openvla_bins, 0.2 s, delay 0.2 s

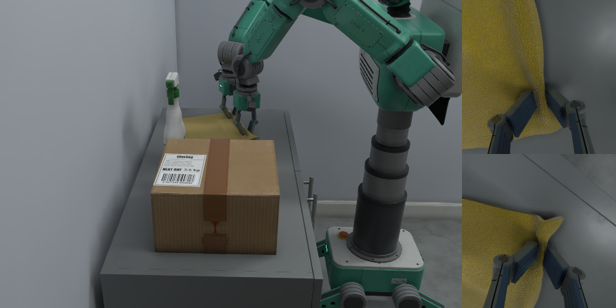R -1 -132 1747, -2 89 45, 94 -14 32, 9. L 46 -72 1629, -1 89 45, 93 -15 32, 16. Camera 1536, 1 -89 -45

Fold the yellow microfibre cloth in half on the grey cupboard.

127 129 128 128 128 128 8 127 128 127 127 128 128 13
